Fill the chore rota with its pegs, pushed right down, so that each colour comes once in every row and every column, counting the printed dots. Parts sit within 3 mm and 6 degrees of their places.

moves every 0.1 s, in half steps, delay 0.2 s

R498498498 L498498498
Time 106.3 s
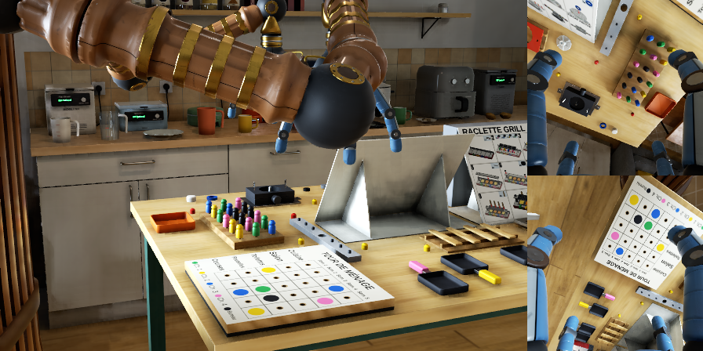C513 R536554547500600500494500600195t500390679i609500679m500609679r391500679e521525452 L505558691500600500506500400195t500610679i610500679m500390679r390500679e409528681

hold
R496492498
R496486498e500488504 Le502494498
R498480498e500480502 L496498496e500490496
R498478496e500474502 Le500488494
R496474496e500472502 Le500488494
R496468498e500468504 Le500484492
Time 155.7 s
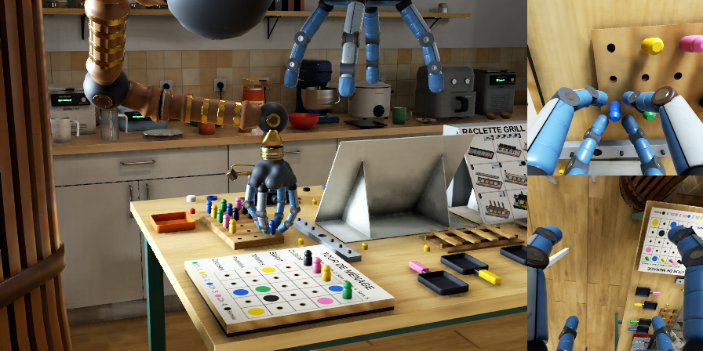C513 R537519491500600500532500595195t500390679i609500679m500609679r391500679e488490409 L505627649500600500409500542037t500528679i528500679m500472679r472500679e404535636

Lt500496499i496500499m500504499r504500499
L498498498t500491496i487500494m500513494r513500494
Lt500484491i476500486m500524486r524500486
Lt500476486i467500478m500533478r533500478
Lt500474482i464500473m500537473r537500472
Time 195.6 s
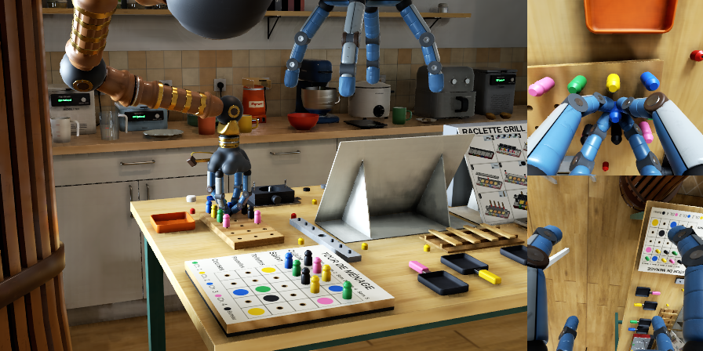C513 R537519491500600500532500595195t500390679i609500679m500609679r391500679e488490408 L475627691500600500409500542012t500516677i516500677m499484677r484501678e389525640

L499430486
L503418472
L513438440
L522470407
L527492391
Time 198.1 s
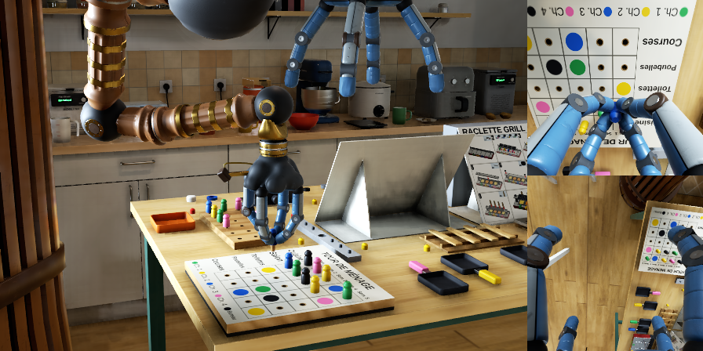C513 R537519491500600500532500595195t500390679i609500679m500609679r391500679e488489409 L506611575500600500409500542012t500516677i515500677m500484677r484500677e409552612

hold
hold
hold
L498522498
L498544498
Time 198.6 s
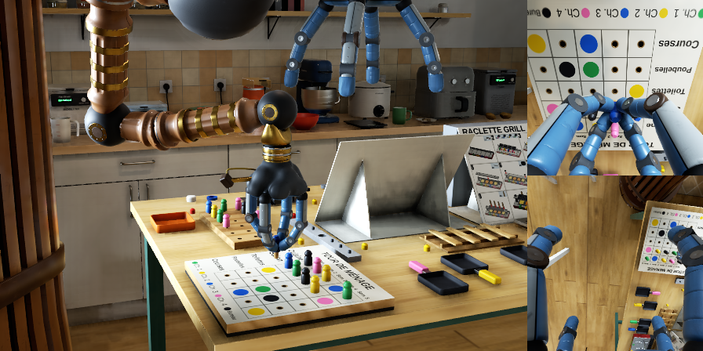C513 R537519491500600500532500595195t500390679i609500679m500609679r391500679e488489409 L507612571500600500409500542012t500516677i515500677m500484677r484500677e411553610

L496546498
L496536500
L496526500i464502473m502536473r537498472
L498518498
L498516498
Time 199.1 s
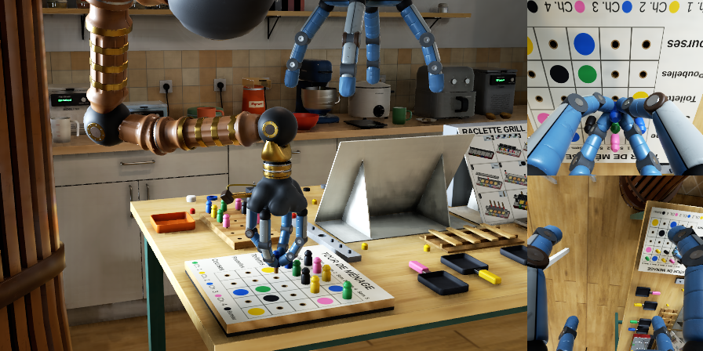C513 R537519491500600500532500595195t500390679i609500679m500609679r391500679e488489409 L507621570499600500409499542012t500516677i515500677m500484677r484500677e410553609

L498516500
L496510500
hold
hold
L498506498
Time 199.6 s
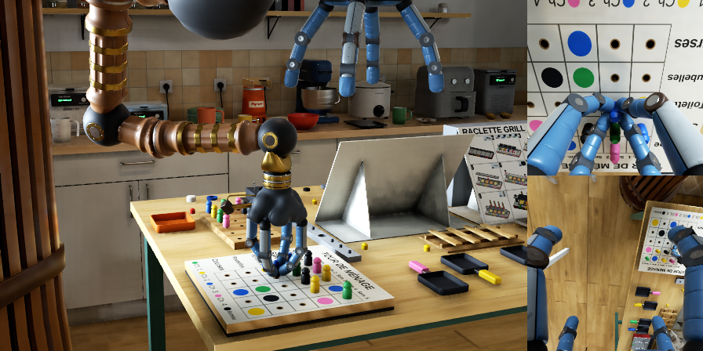C513 R537519491500600500532500595195t500390679i609500679m500609679r391500679e488489409 L507626570500600500409500542012t500516677i516500677m500484677r484500677e410553609

L498514498e508502502
hold
hold
hold
Lt500487492i480501488m501520488r520499488
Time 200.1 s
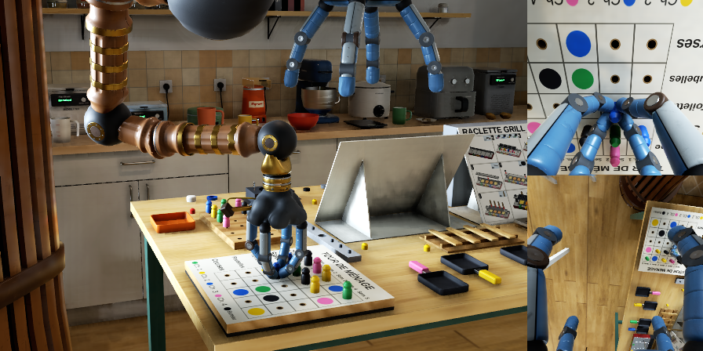C513 R537519491500600500532500595195t500390679i609500679m500609679r391500679e488490409 L507627570500600500409500542012t500515677i516500677m500484677r484500677e410553610

Lt500499500i499500500m500501500r501500500
Lt500501500i501500500m500499500r499500500
Lt500501500i501500500m500499500r499500500
Lt500502499i501500499m500499499r499500499
Lt500502499i502500499m500498499r498500499
Lt500510500i509500500m500491500r490500500
Lt500509501i510500501m500489501r488500501
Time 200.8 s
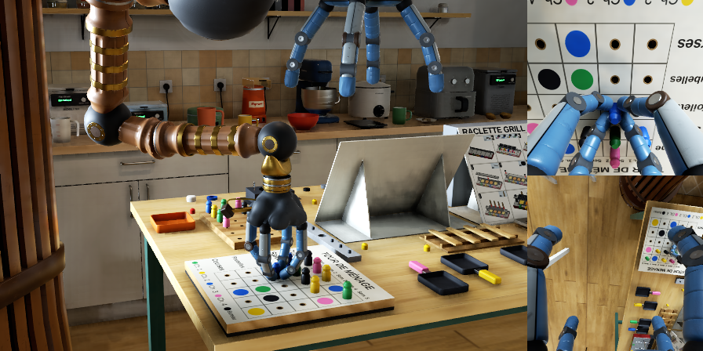C513 R537519491500600500532500595195t500390679i609500679m500609679r391500679e488490409 L507628570500600500409500542018t500518677i518500678m500481678r482500678e410553610

Lm500493501r492500501
Lt500502501m500497501r496500501
L498486500t500501501i501500501r498500501
L498464500
L493444512r500500501
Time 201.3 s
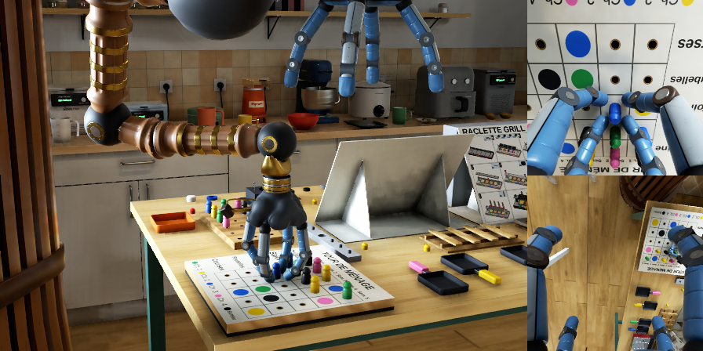C513 R537519491500600500532500595195t500390679i609500679m500609679r391500679e488490409 L507627570500600500409500542036t500528678i528500678m500472678r472500678e410553610

L485434533
L475444559r501500500
L466468583
L464488595e454464542
L462498600e454462542
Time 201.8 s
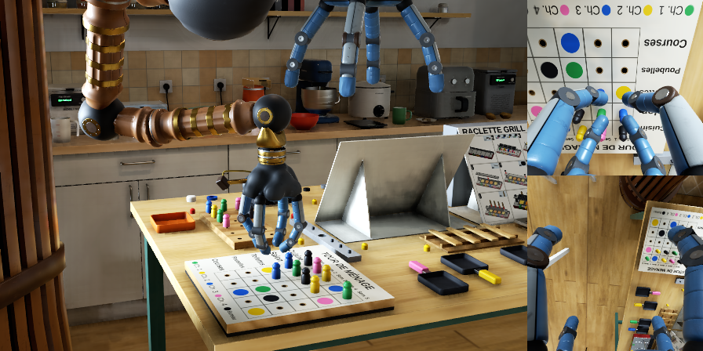C513 R537519491500600500532500595195t500390679i609500679m500609679r391500679e488490409 L504614580500600500409500542037t500528679i528500679m500472679r471500679e406551613

L462500598e454464536
L464498599
L464498599
L462498596
L462498598
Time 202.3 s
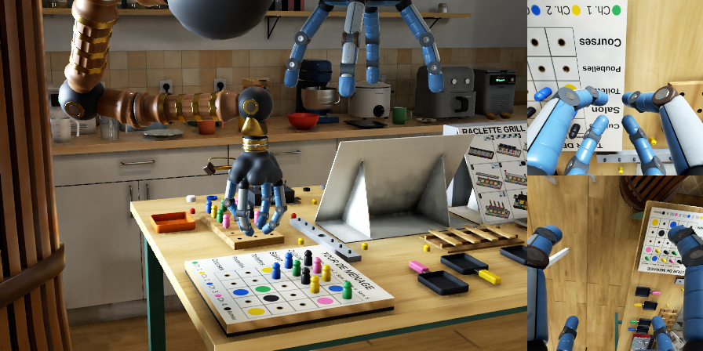C513 R537519491500600500532500595195t500390679i609500679m500609679r391500679e488490409 L494613607500600500409500542037t500528679i528500679m500472679r471500679e392540624

L464498599
L462498598
L462498598e475464523
L464500599e479466523
L464500599e481470521
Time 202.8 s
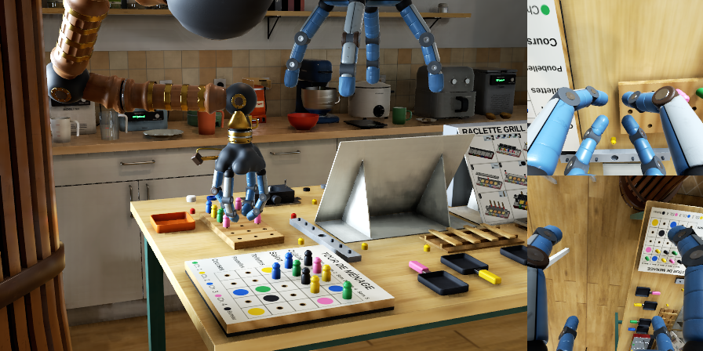C513 R537519491500600500532500595195t500390679i609500679m500609679r391500679e488490409 L484613634500600500409500542037t500528679i528500679m500472679r471500679e382531629

L464504591
L468510581
L473514563
L482514541
L489510522
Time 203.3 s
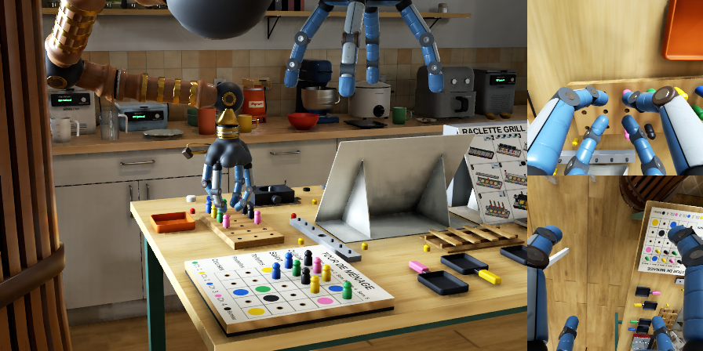C513 R537519491500600500532500595195t500390679i609500679m500609679r391500679e488490409 L476615659500600499409500542037t500528679i528500679m500472679r471500679e377523635

hold
hold
L498498498
hold
L498514498
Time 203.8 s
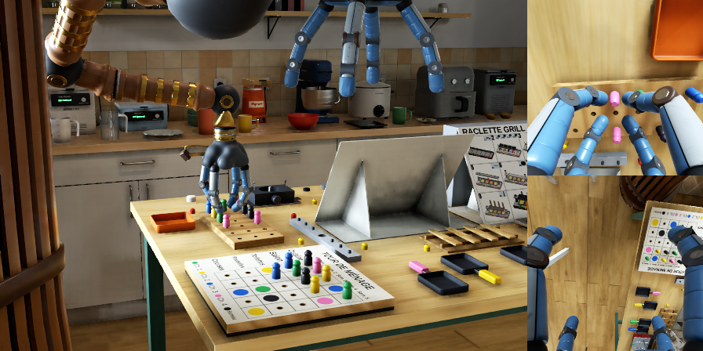C513 R537519491500600500532500595195t500390679i609500679m500609679r391500679e488490409 L474617663500600500409500542037t500528679i528500679m500472679r471500679e377522635

L500538498
L500548498
L498538498
L496520498
hold
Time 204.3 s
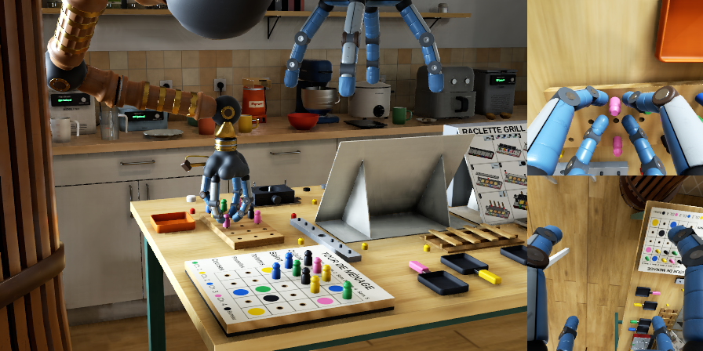C513 R537519491500600500532500595195t500390679i609500679m500609679r391500679e488490409 L475625663500600500409500542037t500528679i528500679m500472679r471500679e379525634

hold
hold
hold
Lt500495500i494500500m500505500r506500500
Lt500489500i488500500m500510500r511500500
Lt500488500i487500500m500512500r512500500
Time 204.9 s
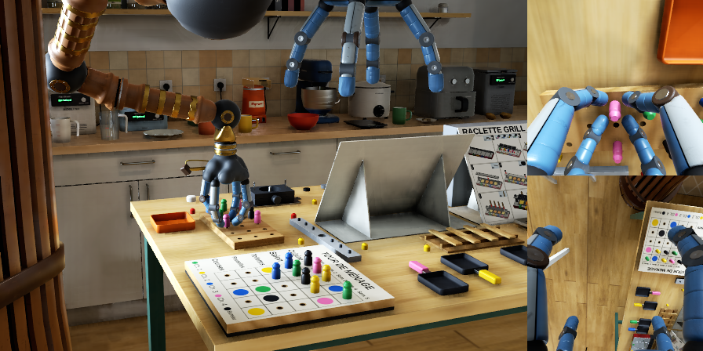C513 R537519491500600500532500595195t500390679i609500679m500609679r391500679e488490409 L475627663500600500409500542037t500528679i528500679m500472679r471500679e379526634

Lt500497498i494500497m500505498r505500497
Lt500489494i482500490m500518491r519500490
Lt500482489i473500482m500527483r528500482
L498488498t500475485i464500475m500535476r536499475
L498468498t500475484i463500473m500536474r537499473
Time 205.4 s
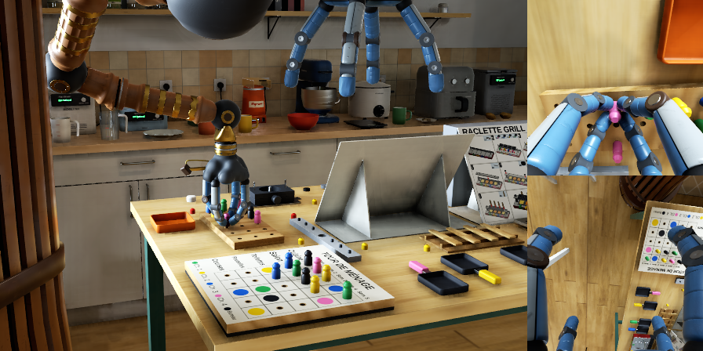C513 R537519491500600500532500595195t500390679i609500679m500609679r391500679e488490409 L475627663500600500409500542017t500518678i517500678m500481678r482500678e379526634

L500442494m500536473
L503420484e488496495
L510426460m500535474r536500474e495520474
L521454425t500477484i465500473e507530472
L532482401i465501474r535499474
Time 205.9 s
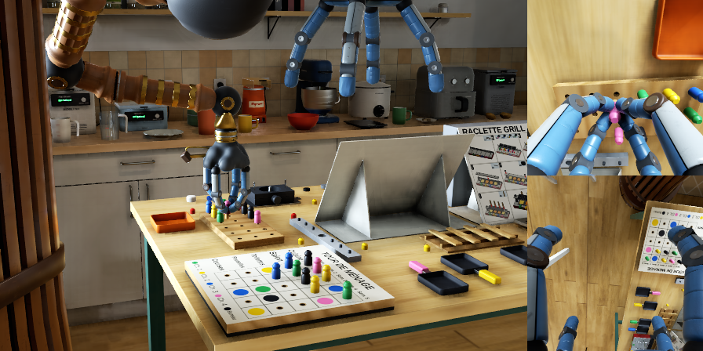C513 R537519491500600500532500595195t500390679i609500679m500609679r391500679e488490409 L475615662500600500409500542012t500515677i515500678m500483677r484500677e377524634

L537496395
L535498395
L533498395e530522495
L533498395e536520502
L532498397
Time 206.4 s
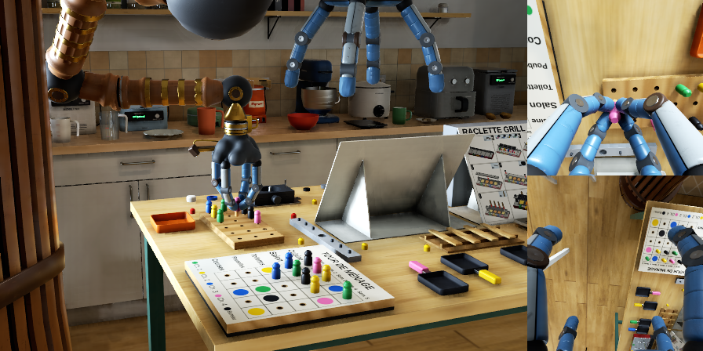C513 R537519491500600500532500595195t500390679i609500679m500609679r391500679e488490409 L484609637500600500409500542012t500515677i515500678m500483677r484500677e380532627

L535500395
L535498395
L533498395
L533498395
L532500397
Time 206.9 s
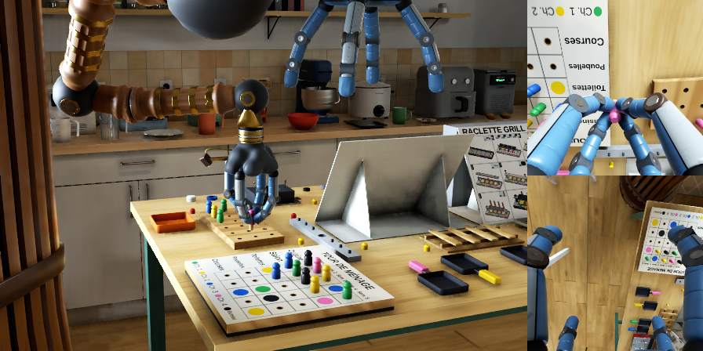C513 R537519491500600500532500595195t500390679i609500679m500609679r391500679e488490409 L494609609500600500409500542012t500515677i515500678m500483677r484500677e390540624

L534498397
L535498395e564538461
L533500395
L530502401
L528504411
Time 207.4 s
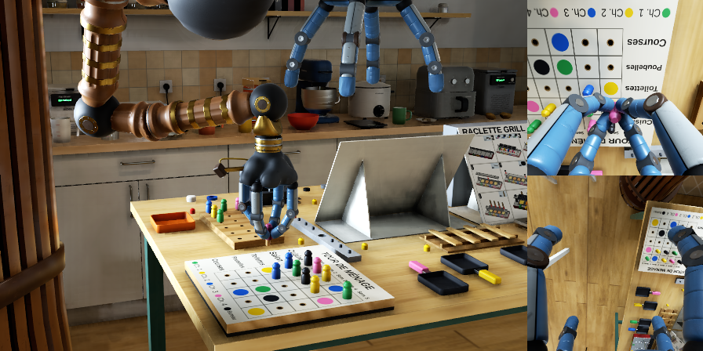C513 R537519491500600500532500595195t500390679i609500679m500609679r391500679e488489409 L503609581500600500409500542012t500515677i515500678m500483677r484500677e405550614

L521506431
L512510452
L505508474
hold
hold
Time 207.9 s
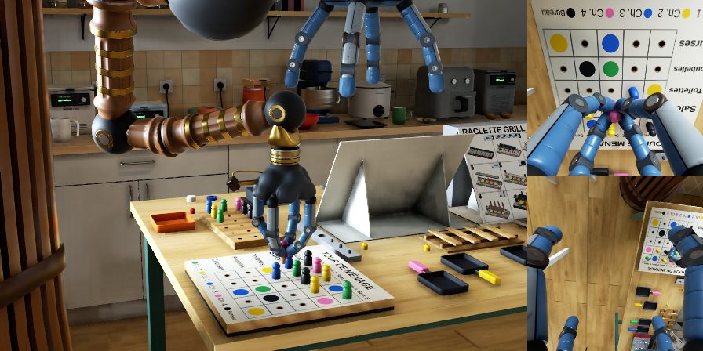C513 R537519491500600500532500595195t500390679i609500679m500609679r391500679e488489409 L511611560499600500409499542012t500515677i515500678m500483677r484500677e417557603

hold
hold
L498520498
L496540498
L496544498
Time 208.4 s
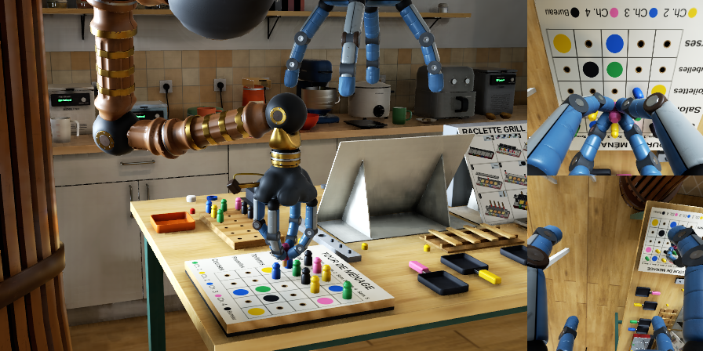C513 R537519491500600500532500595195t500390679i609500679m500609679r391500679e488489409 L511612559500600500409500542012t500515677i515500678m500483677r484500677e417557602

L496536500e502498506
L496526500
L498518498i466501475r535499475
L498516500
L496516500
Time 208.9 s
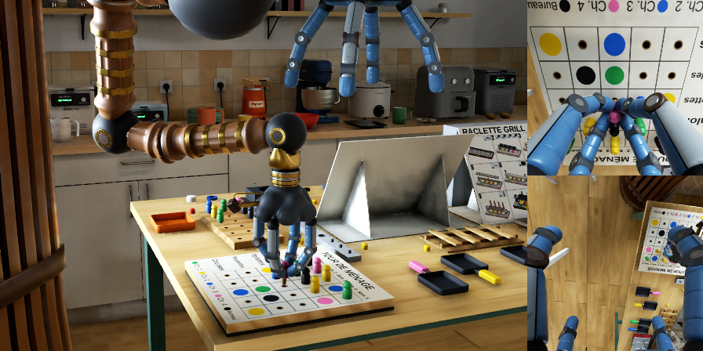C513 R537519491500600500532500595195t500390679i609500679m500609679r391500679e488489409 L511622559500600500409500542012t500515677i515500678m500483677r484500677e416557604

L496510498
hold
hold
L498506500
L498512500
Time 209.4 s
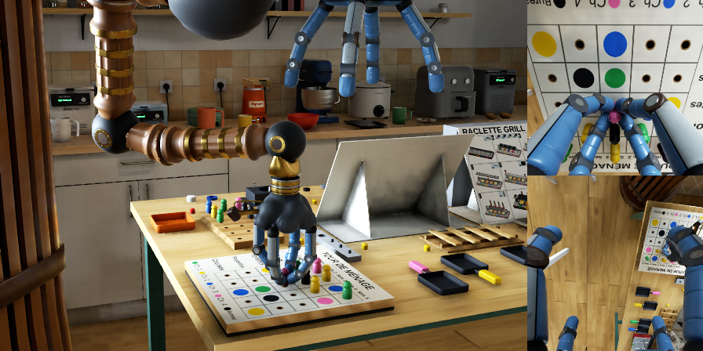C513 R537519491500600500532500595195t500390679i609500679m500609679r391500679e488489409 L511626559500600500409500542012t500515677i515500678m500483677r484500677e416557603

L496508498
L496504498
hold
hold
Lt500488493i481501489m500519489r519499489
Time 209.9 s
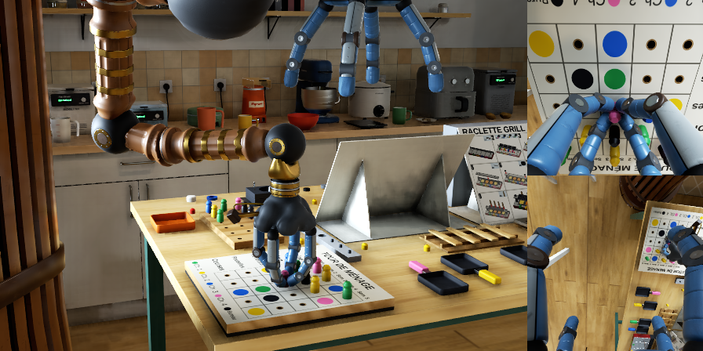C513 R537519491500600500532500595195t500390679i609500679m500609679r391500679e488489409 L511627559500600500409500542012t500515677i515500677m500483677r484500677e416557603

Lt500499500i499500500m500501500r501500500
Lt500501500i501500500m500499500r499500500
Lt500501500i501500500m500499500r499500500
Lt500502499i501500499m500499499r499500499
Lt500502499i502500499m500498499r498500499
Lt500510500i511500500m500491500r491500500
Li511500501m500490501r489499501
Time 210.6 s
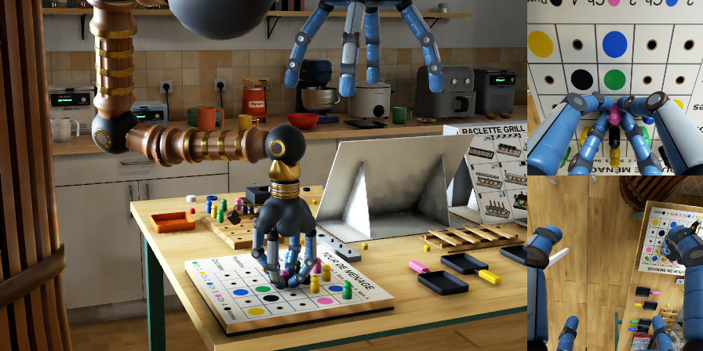C513 R537519491500600500532500595195t500390679i609500679m500609679r391500679e488489409 L511628559500600500409500542018t500518677i518500678m500480678r481501678e416557603

Lt500507501i508500501m500494501r493499501
Lt500503501
L498486500
L498462500t500501501
L493444512
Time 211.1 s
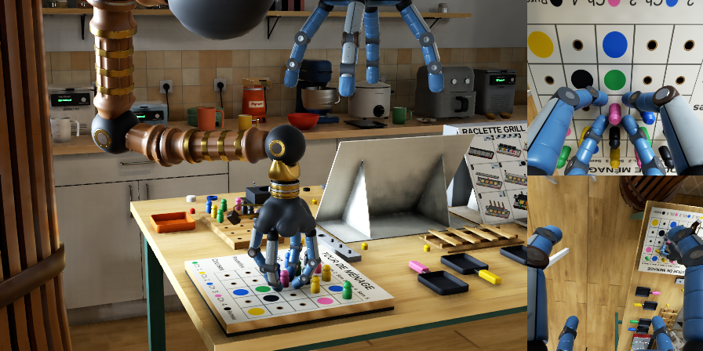C513 R537519491500600500532500595195t500390679i609500679m500609679r391500679e488489409 L511627559500600500409500542036t500528678i528500678m500472678r472500678e416557603

L484434535
L475446563e476484535
L466470585e462474548
L462490596e452468550
L462496600
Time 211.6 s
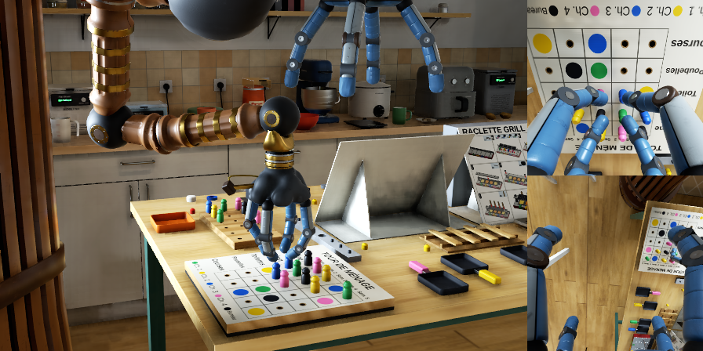C513 R537519491500600500532500595195t500390679i609500679m500609679r391500679e488490409 L507614569500600500409500542037t500529679i528500678m500472678r472500678e412554608

L462498600m500499501
L462498598
L462498596
L462498598
L462500598e459462532
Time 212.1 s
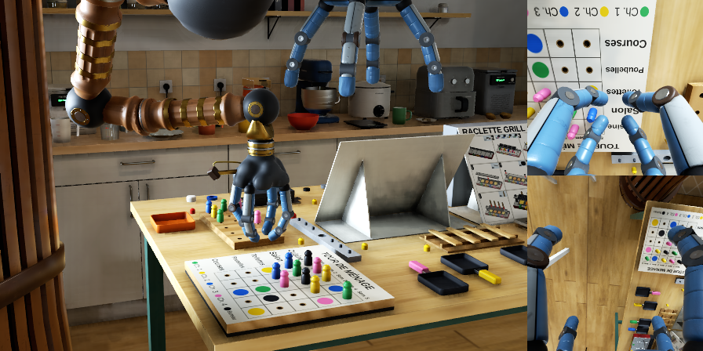C513 R537519491500600500532500595195t500390679i609500679m500609679r391500679e488490409 L497613596500600500409500542038t500529679i528500678m500471679r472500678e397545620

L462500598
L462498600
L462498598
L462498598
L462498598
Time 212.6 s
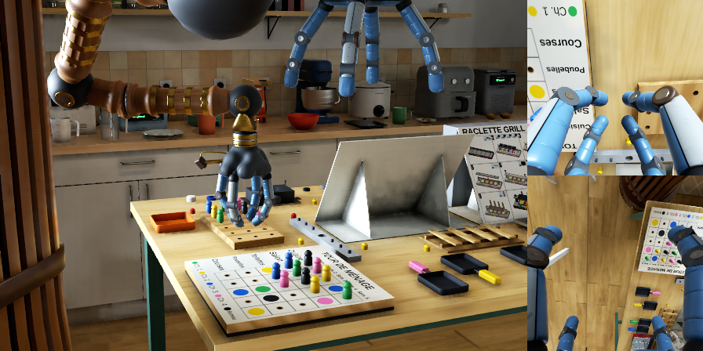C513 R537519491500600500532500595195t500390679i609500679m500609679r391500679e488490409 L488613624500600500409500542038t500529679i528500678m500471679r472500678e385534628

L462498598
L462498598
L462498598
L464500599e490488506
L464504593e496506490
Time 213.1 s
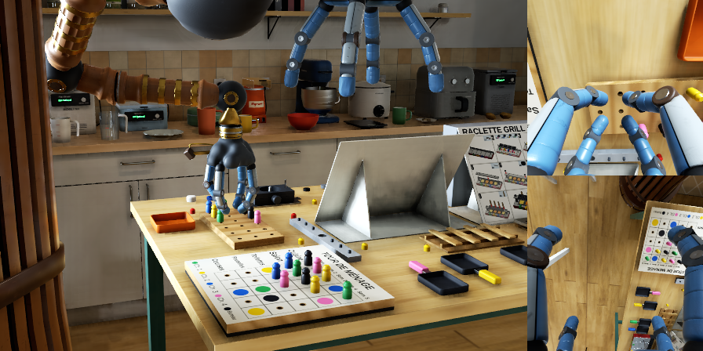C513 R537519491500600500532500595195t500390679i609500679m500609679r391500679e488490409 L478613651500600499409500542038t500529679i528500678m500471679r472500678e377525632

L466510581e502504496
L473514563
L482514541
L491510520
L496504506
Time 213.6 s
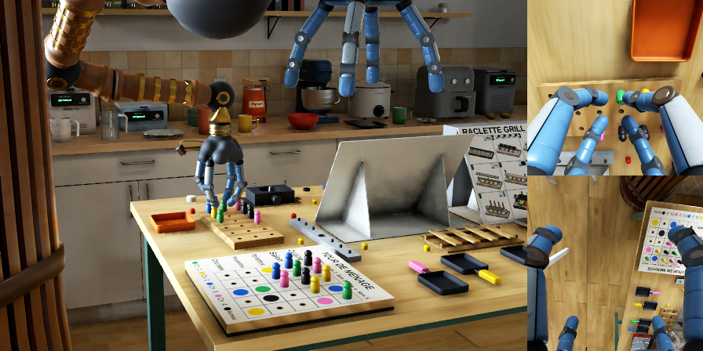C513 R537519491500600500532500595195t500390679i609500679m500609679r391500679e488490409 L470616673500600499409500542038t500529679i528500678m500471679r472500678e376524633

hold
hold
hold
L498524498
L498548500
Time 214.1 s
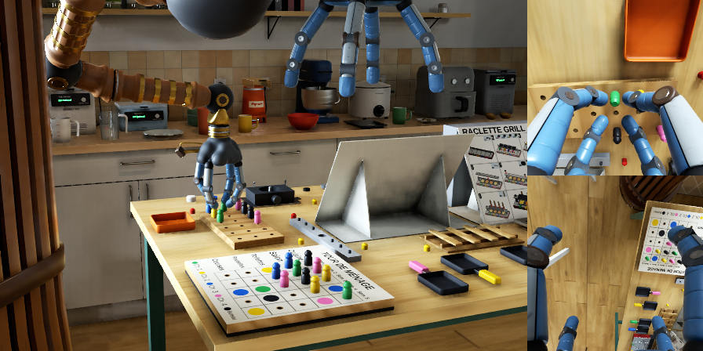C513 R537519491500600500532500595195t500390679i609500679m500609679r391500679e488490409 L470617675500600500409500542038t500529679i528500678m500471679r472500678e376524634

L498546498
L498530498
hold
hold
hold
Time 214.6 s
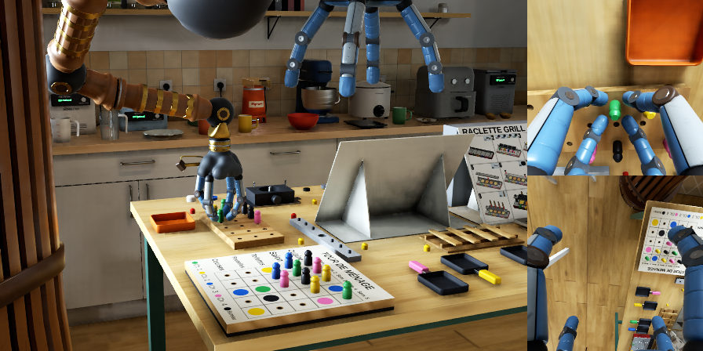C513 R537519491500600500532500595195t500390679i609500679m500609679r391500679e488490409 L470627675500600500409500542038t500529679i528500678m500471679r472500678e379527632

hold
L498500500t500497500i498500501m500504500r502500501
Lt500491500i492500501m500509500r507500501
Lt500488500i488500500m500513500r512500500
Lt500495500i495500499m500504499r505500499
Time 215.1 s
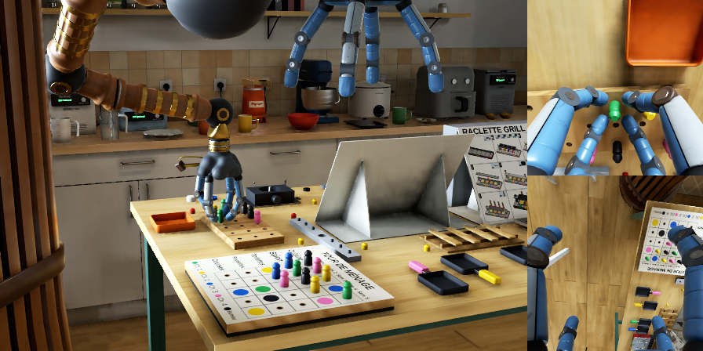C513 R537519491500600500532500595195t500390679i609500679m500609679r391500679e488490409 L470627675500600500409500542034t500527679i528500679m500473679r472500679e379527632

Lt500492496i487500493m500514493r513500493
Lt500483490i475500485m500526484r525500485
Lt500475485i466500477m500535476r534500477
L498498498t500474482i464500474m500537473r536500474
L498494498
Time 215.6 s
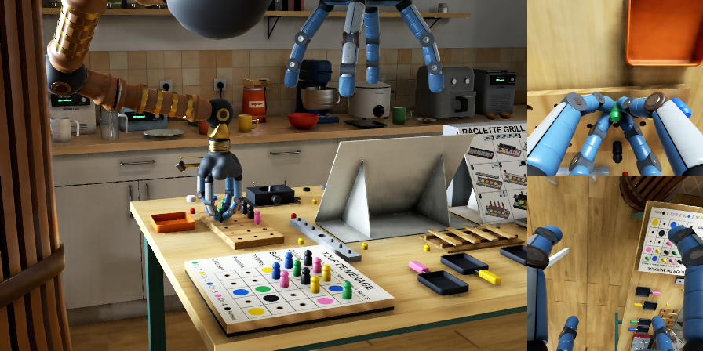C513 R537519491500600500532500595195t500390679i609500679m500609679r391500679e488490409 L470627675500600500409500542013t500516678i516500677m500484677r484500677e379527632

L498478498
L498456498
L500430490t500475483
L507416474
L519438441
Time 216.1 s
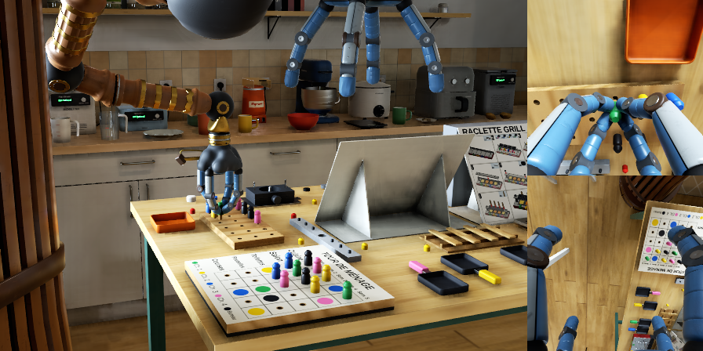C513 R537519491500600500532500595195t500390679i609500679m500609679r391500679e488490409 L470620674500600500409500542012t500516677i516500677m500484677r484500677e377525633

L528470411
L535492395
L537498395
L537500395
L535498395
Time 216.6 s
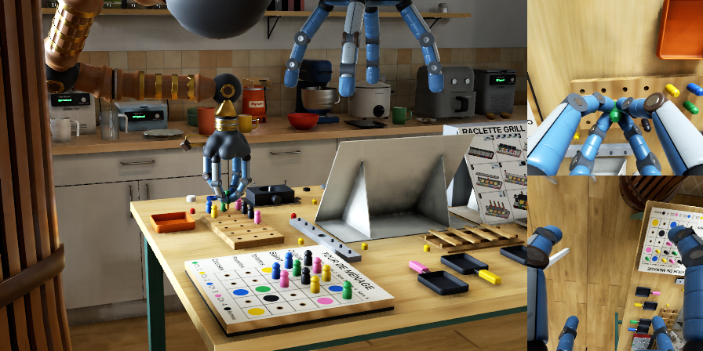C513 R537519491500600500532500595195t500390679i609500679m500609679r391500679e488490409 L477609654500600501409500542012t500516677i516500677m500484677r484500677e375525631

L535498395
L532498397
L532498397
L535498395
L535500395
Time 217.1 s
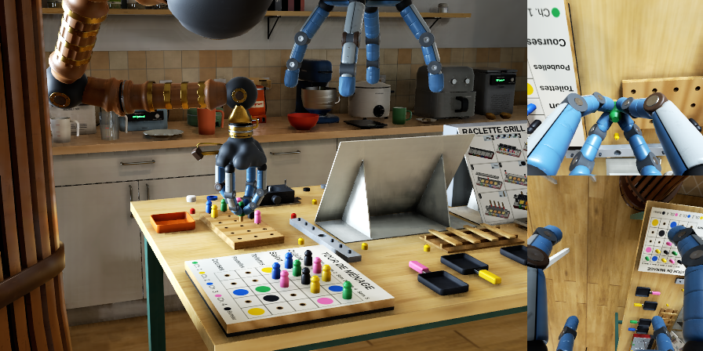C513 R537519491500600500532500595195t500390679i609500679m500609679r391500679e488490409 L487609626500600500409500542012t500515677i516500677m500484677r484500677e382534625

L535500395
L535498395
L535498395
L534498397
L535498395e562538465
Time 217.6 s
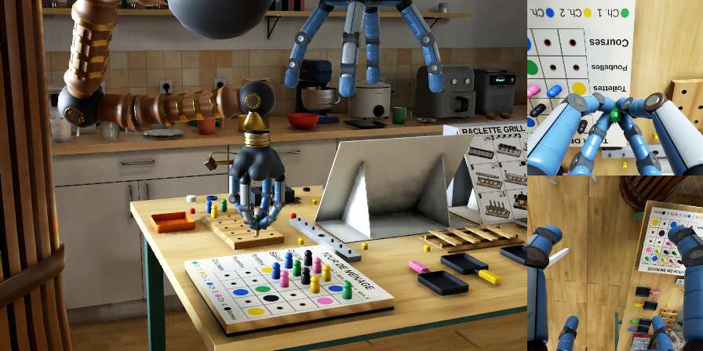C513 R537519491500600500532500595195t500390679i609500679m500609679r391500679e488489409 L497609598500600500409500542012t500515677i516500677m500484677r484500677e393544619

L535498395e564536461
L535498395
L534498397
L532500397
L530504407
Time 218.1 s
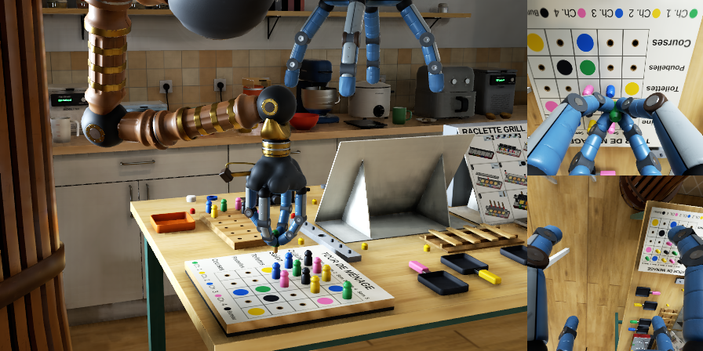C513 R537519491500600500532500595195t500390679i609500679m500609679r391500679e488489409 L507609570500600500409500542012t500515677i516500677m500484677r484500677e409554608

L526506419
L516508443
L510508464
L503504484
Lm501537472
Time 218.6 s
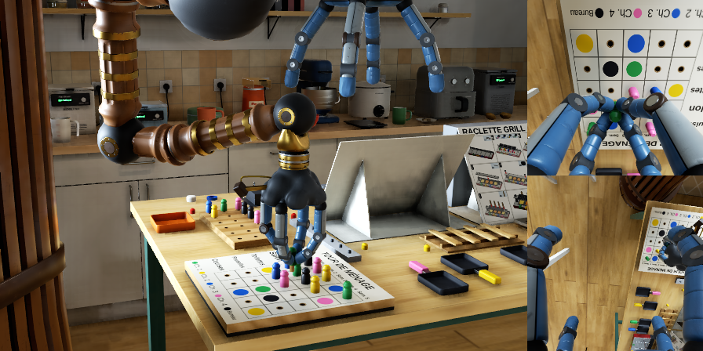C513 R537519491500600500532500595195t500390679i609500679m500609679r391500679e488489409 L515611549499600500409499542012t500515677i516500677m500484677r484500677e422560593

hold
hold
L498522498
L498542498
L496544498
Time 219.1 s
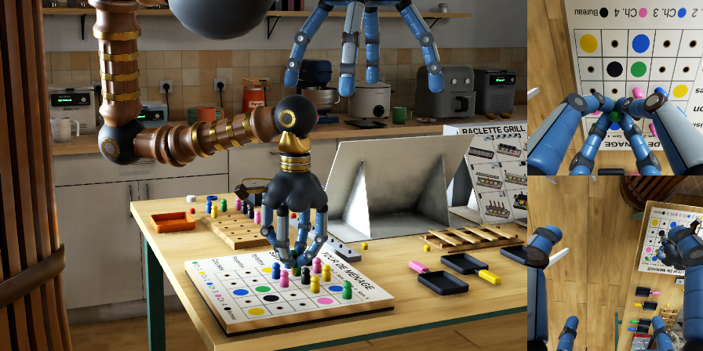C513 R537519491500600500532500595195t500390679i609500679m500609679r391500679e488489409 L515612548500600500409500542012t500515677i516500677m500484677r484500677e422561592

L496536500
L498528500e504500506
L498518498
L498516498
L498516500
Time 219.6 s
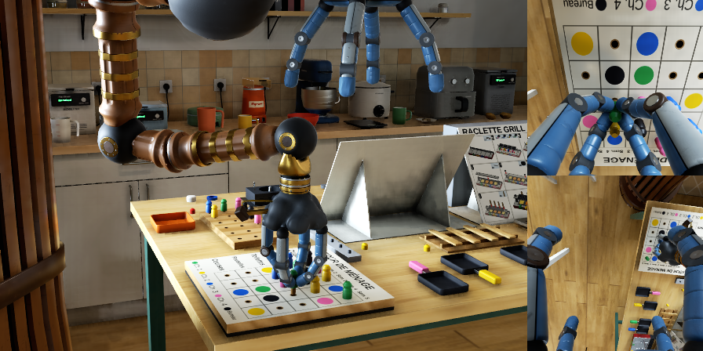C513 R537519491500600500532500595195t500390679i609500679m500609679r391500679e488490409 L515623548500600500409499542012t500515677i516500677m500484677r484500677e422560594

hold
L496502498
L496498498
hold
L498500500
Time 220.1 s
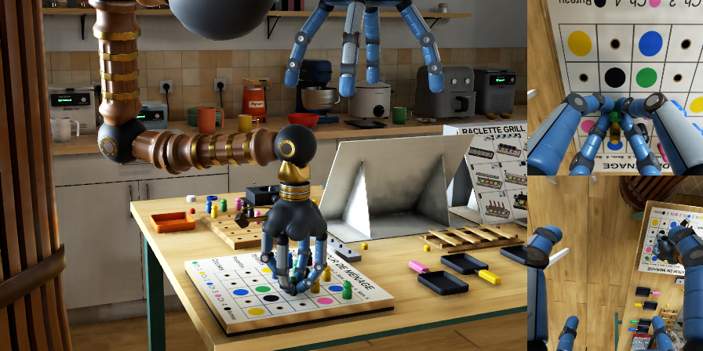C513 R537519491500600500532500595195t500390679i609500679m500609679r391500679e488490409 L515626548500600500409500542012t500515677i516500677m500484677r484500677e422560594

L498506500
L498512498
hold
hold
hold
Lt500480488i472501482m501529481r528499482
